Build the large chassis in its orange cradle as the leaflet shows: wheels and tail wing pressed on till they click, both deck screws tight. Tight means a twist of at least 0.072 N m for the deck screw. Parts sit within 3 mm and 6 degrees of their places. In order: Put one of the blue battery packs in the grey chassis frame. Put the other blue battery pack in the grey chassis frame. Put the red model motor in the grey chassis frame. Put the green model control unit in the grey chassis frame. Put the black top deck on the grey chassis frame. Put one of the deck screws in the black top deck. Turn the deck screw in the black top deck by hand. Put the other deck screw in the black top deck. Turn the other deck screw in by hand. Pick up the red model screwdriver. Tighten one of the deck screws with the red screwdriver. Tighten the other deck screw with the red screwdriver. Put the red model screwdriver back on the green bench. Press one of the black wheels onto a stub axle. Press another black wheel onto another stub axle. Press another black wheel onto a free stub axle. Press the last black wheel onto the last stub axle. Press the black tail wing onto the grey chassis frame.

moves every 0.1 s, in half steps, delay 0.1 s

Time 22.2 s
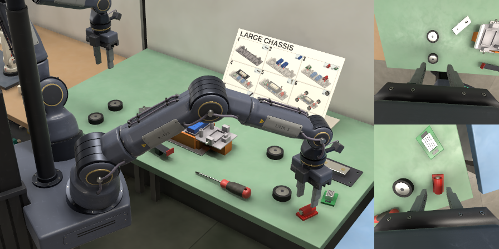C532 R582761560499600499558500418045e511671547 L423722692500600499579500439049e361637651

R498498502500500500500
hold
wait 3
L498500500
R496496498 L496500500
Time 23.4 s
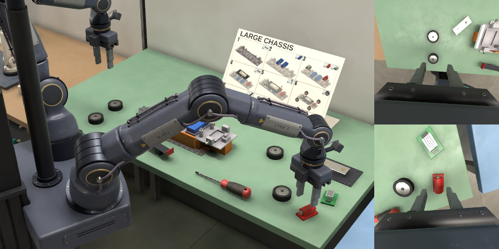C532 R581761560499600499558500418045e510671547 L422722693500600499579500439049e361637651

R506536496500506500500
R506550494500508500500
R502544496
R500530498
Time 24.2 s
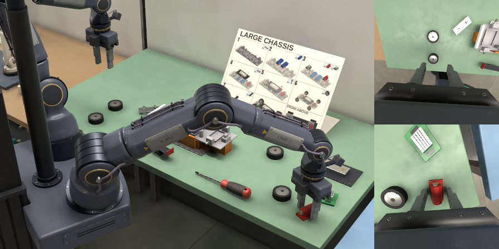C532 R583772559499600499554500416045e514677548 L422722693500600499579500439049e361637651

R498498500500500500460
R498498498500500500460
hold
R498498500500500500464
hold
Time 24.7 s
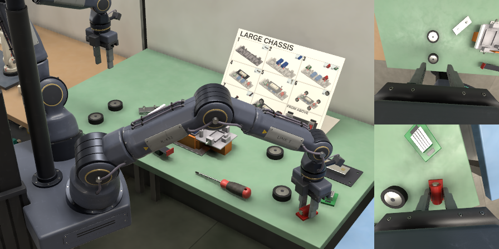C532 R583771559499600499554500416024e514677548 L422722693500600499579500439049e362637651

hold
hold
R498488498
R498470498
R500450500
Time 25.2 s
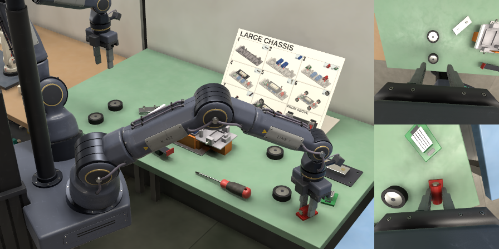C532 R583770559499600499554500416023e513675548 L423722693500600499579500439049e362637651

R500440500
R498448500
R498474500
hold
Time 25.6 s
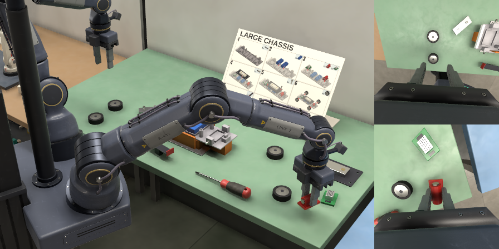C532 R583760559499600499554500416023e511672547 L422722693500600499579500439049e361637651

hold
hold
R482494520500498498500
R464492546500494500500
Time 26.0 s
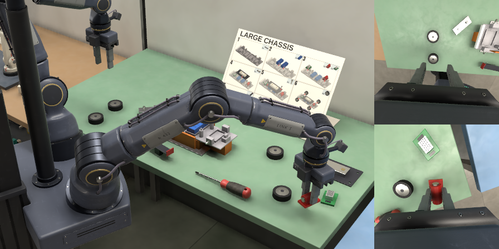C532 R583760559499600499554500416023e511672547 L422722693500600499579500439049e362637651

R448488566500492500500
R438488578500490500500
R430486588500490500500
R426486596500488502500
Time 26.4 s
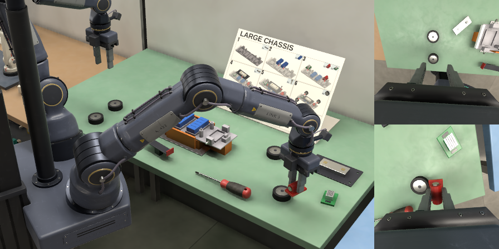C532 R571758574500600499560500420023e504662553 L422722693499600499579500439049e362637651

R426486594500488502500
R424488596500488502500
R426486594500488502500
R428486596500488502500
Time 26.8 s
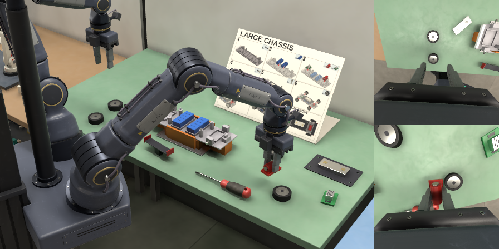C532 R555755595499600499566500425023e497656561 L422722693499600499579500439049e362637651

R426486598500488500500
R422488598500488500500
R424488594500490500500
R428486592500490502500
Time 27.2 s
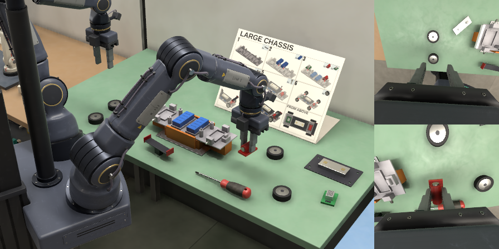C532 R539753616499600498573500432023e491653570 L422722693500600499579500439049e362637651

R428484592500488502500
R434488586500488500500
R442504574500490500500
R454518558500492502500
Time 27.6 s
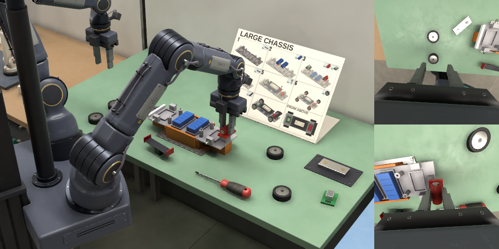C532 R526750634498600498578500437023e487654578 L422722693500600499579500439049e362637651

R474532532
R488538512
R496526502
hold
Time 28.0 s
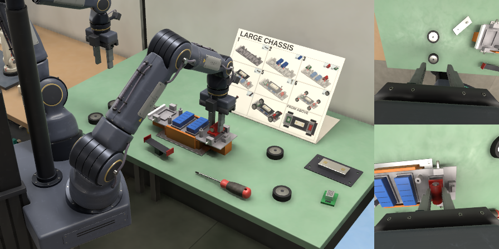C532 R519757642498600497580500440023e486657585 L422722693500600499579500439049e362637651

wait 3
R500498496
hold
R500498496
hold
hold
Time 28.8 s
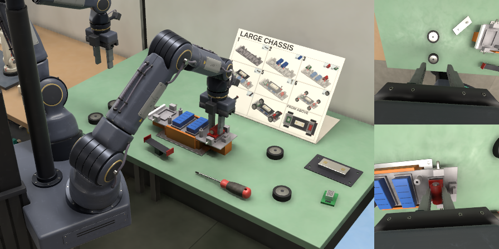C532 R519758642498600498580500440023e487658585 L422722693500600499579500439049e362637651

hold
R500500498500500498500
R502502498
R500506498500498498500
R500510496
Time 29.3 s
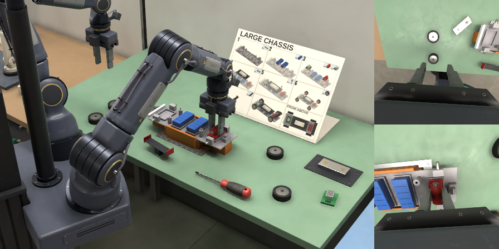C532 R519759642499600497580499440023e487658586 L422722693500600499579500439049e362637651

R498508496
R500506498
hold
hold
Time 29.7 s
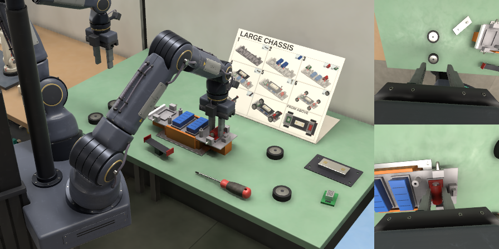C532 R519760642499600498580499440023e487658586 L422722693500600499579500439049e362637651

R498502498500500500514
R498502498500500500513
hold
hold
hold
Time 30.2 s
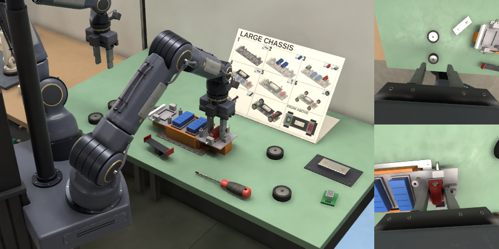C532 R519761642499600498580499440036e487658586 L422722693500600499579500439049e362637651

hold
hold
R500498498
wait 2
R504468494
R514442486502500498507
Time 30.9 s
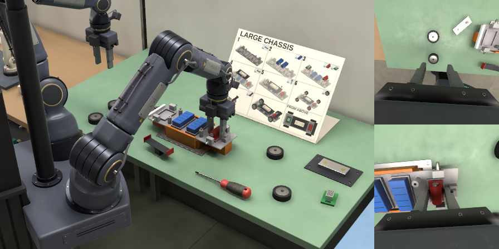C532 R520759642499600497580499440036e487658585 L422722693500600499579500439049e362637651

R542446462504498496500
R568472438506494496500
R588488424508492496500
R596496420508492496500
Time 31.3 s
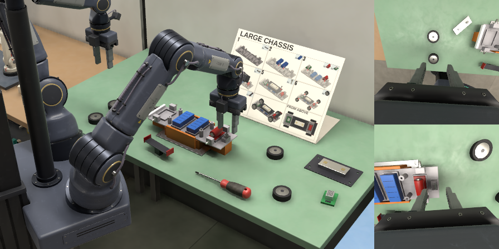C532 R531751633501600501582499443043e488654578 L422722693500600499579500439049e362637651

R600500418508492494500
R598500418508492494500
R598498420508494494500
R600498418508494494500
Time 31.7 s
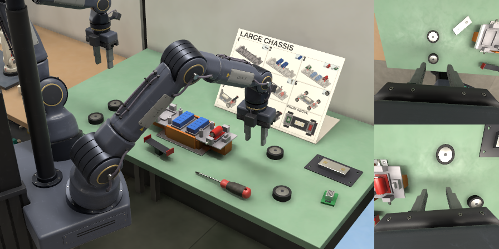C532 R552751616505600507585500448043e496656566 L422722693500600499579500439049e362637651

R596498420510492494500
R596498418510492494500
R598498416508492496500
R602498414508492496500
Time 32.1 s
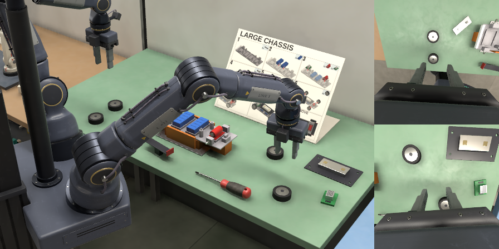C532 R574751598508599514588500453043e504662556 L422722693500600499579500439049e361637651

R600500418510492494500
R592506424508494494500
R574524438506496496500
R556544456506496496500
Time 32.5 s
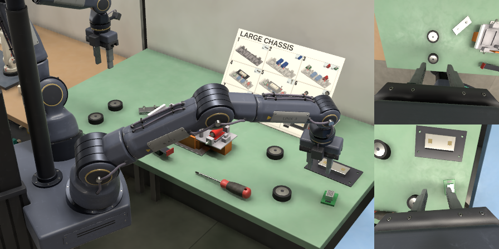C532 R595752581509597521591500457043e514677549 L422722693500600499579500439049e361637651

R530550478
R510544492
R500524498
hold
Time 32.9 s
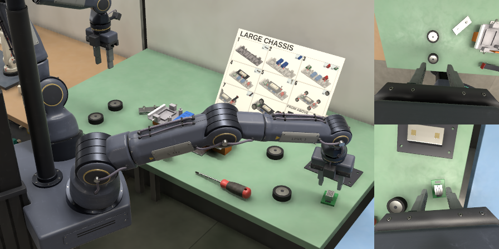C532 R601762577510597523591500459043e519690547 L422722693500600499579500439049e361637651

R498498500
hold
R498498500
hold
hold
R498496502
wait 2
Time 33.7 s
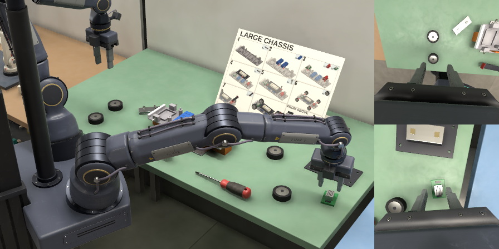C532 R601762577510597523591500459043e519690547 L422722693500600499579500439049e361637651

hold
R500518496500498500500
R504538494500496500500
R504544494
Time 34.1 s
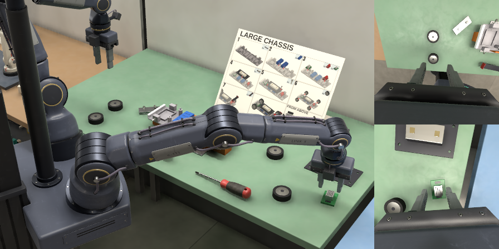C532 R601766577510597523592500460043e520694548 L422722693500600499579500439049e361637651

R500534496
R498518498
hold
hold
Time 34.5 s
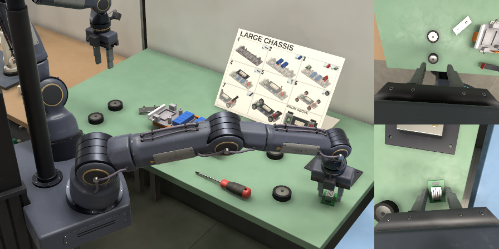C532 R602771576510597523592500460043e521696548 L422722693500600499579500439049e361637651

R498498500500500500460
R498498500500500500460
R498498500500500500460
hold
R496498500500500500471
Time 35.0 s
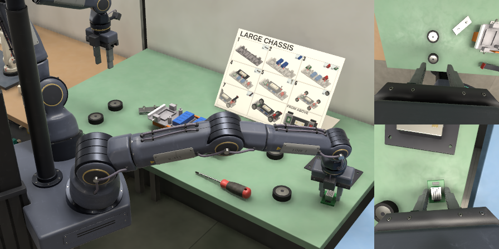C532 R602771576510597523592500460023e521697548 L422722693500600499579500439049e361637651

hold
R498496500
R498480498
R498460498
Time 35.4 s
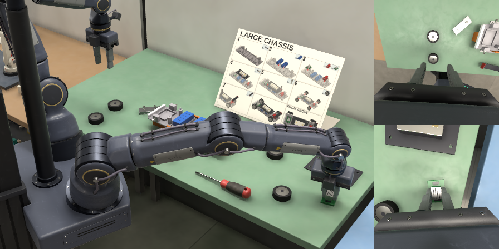C532 R602771576510597523592500460021e521696548 L422722693500600499579500439049e361637651

R498442500
R498440500
R496462500
hold
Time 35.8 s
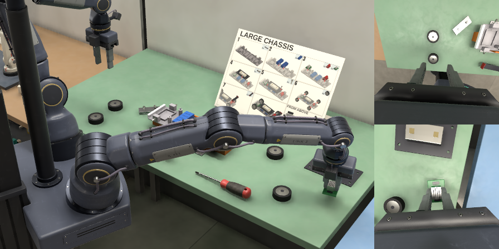C532 R602761576510597523592500460021e520692548 L422722693500600499579500439049e361637651

R498498500
hold
hold
hold
R484476510500490500500
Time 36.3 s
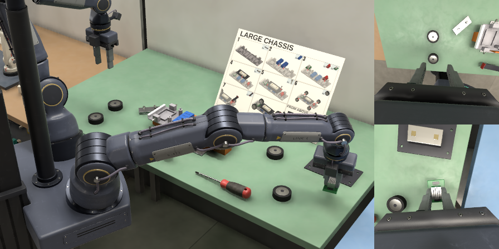C532 R602759576510597523592500460021e520692548 L422722693500600499579500439049e361637651

R466456524500480500500
R440460546500464498500
R416478564500448500500
R400486578500438500500
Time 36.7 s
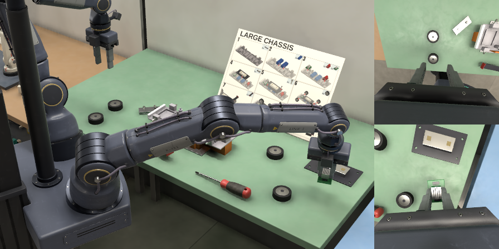C532 R593753583505597525598500480021e515679547 L422722693500600499579500439049e361637651

R398490580500436502500
R396490580500434502500
R394490580500432500500
R396492578500434500500
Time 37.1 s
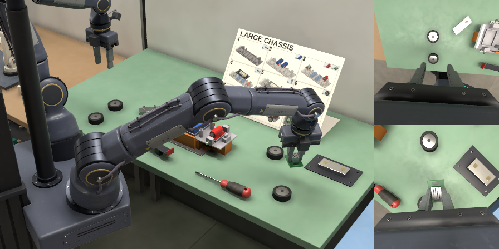C532 R573751598494597524598500522021e511671549 L422722693499600499579500439049e362637651

R394494580500434502500
R398492578500436502500
R398490578500434500500
R394490580500432500500
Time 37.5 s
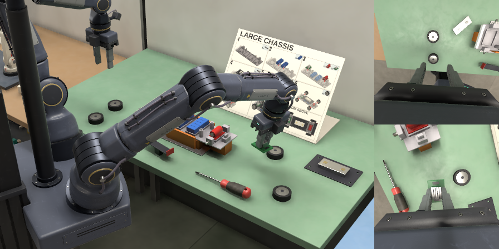C532 R551750615483597519575500566021e507666554 L422722693500600499579500439049e362637651

R396492578500434500500
R400492574500436500500
R398492574500436502500
R400490574502436502500
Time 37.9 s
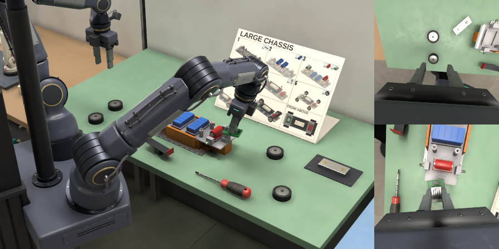C532 R529748632477597508534500594021e504665564 L422722693500600499579500439049e362637651

R402490574502436500500
R402490574500434500500
R402492576500434500500
R402492576500434500500
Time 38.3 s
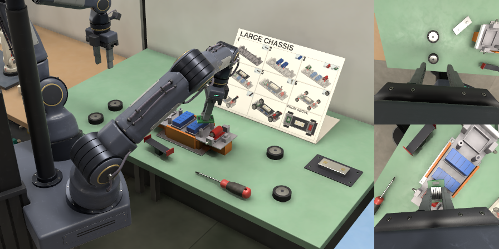C532 R507747648475597496485500599021e501668579 L422722693500600499579500439049e361637651

R402492574502434500500
R404492574502436500500
R410498570500438500500
R428524556500450500500
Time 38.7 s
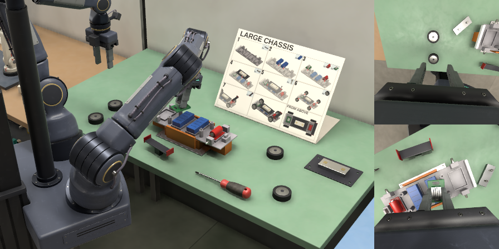C532 R487745665480597485440500580021e491673598 L422722693500600499579500439049e361637651

R450550538502468500500
R476556518502484500500
R492546504
R498526498
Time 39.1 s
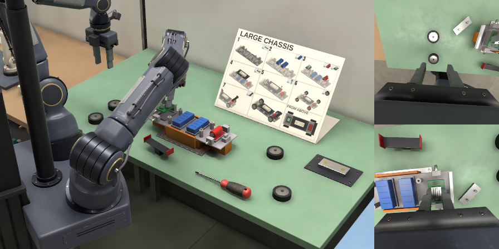C532 R475754674485597480420500561021e484681610 L422722693500600499579500439049e362637651

hold
hold
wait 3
R500500496
hold
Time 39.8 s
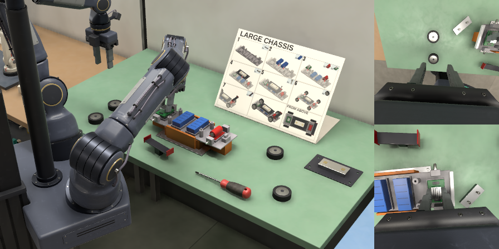C532 R475757674485597480420500560021e484683610 L422722693500600499579500439049e361637651

hold
hold
R502500496500498500500
R502502496
R502506498
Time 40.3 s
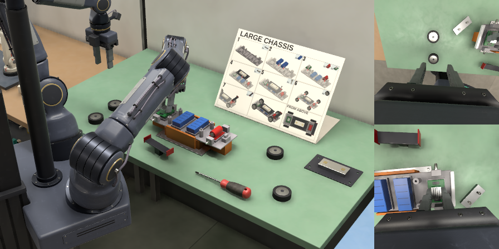C532 R476758674485597480420500560021e484683610 L422722693500600499579500439049e361637651

R500508498
R500508498
R500508496
hold
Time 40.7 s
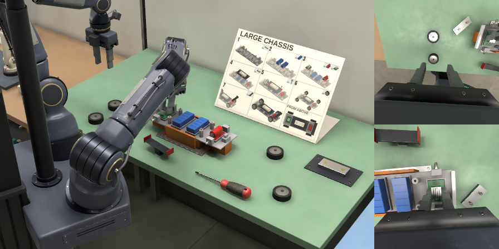C532 R476760674485597480420500560021e485684610 L422722693500600499579500439049e361637651

hold
R500500496500500500515
hold
hold
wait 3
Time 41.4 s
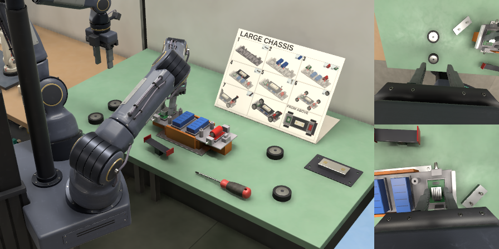C532 R476760674485597480420500560036e485684610 L422722693500600499579500439049e362637651

hold
hold
R502472496500502500500
R510446492498508500540
R536444478498528500540
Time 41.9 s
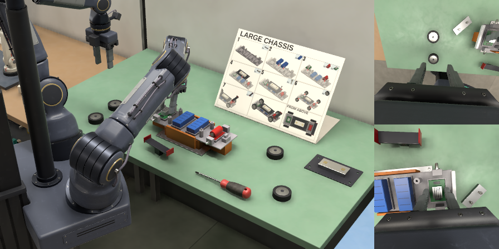C532 R476756674484597480421500561036e485683610 L422722693500600499579500439049e362637651

R566460462498548502540
R590478450498564506540
R602492446498572506540
R602498446498572506537
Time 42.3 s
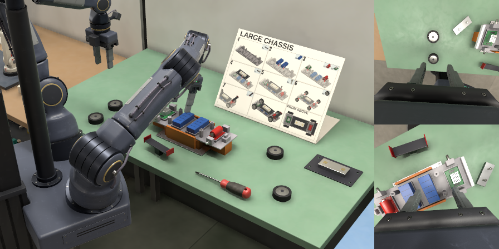C532 R494749664474596487456500590087e495677597 L422722693500600499579500439049e362637651

R606498444498574506500
R604498446498574506500
R604498448500574506500
R604498450500574506500
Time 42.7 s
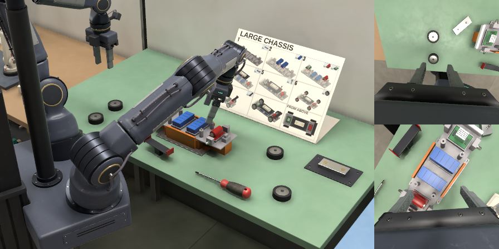C532 R514749655467594501503500600110e503676586 L422722693500600499579500439049e361637651

R608498448502574506500
R610498450502574504500
R612498448504574504500
R610496452504572504500
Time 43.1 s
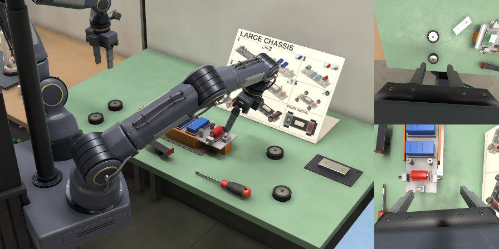C532 R538749644469593520556500583110e509677573 L422722693500600499579500439049e361637651

R616498448504576504500
R614498450506574502500
R612496448506574502500
R612496446506574502500
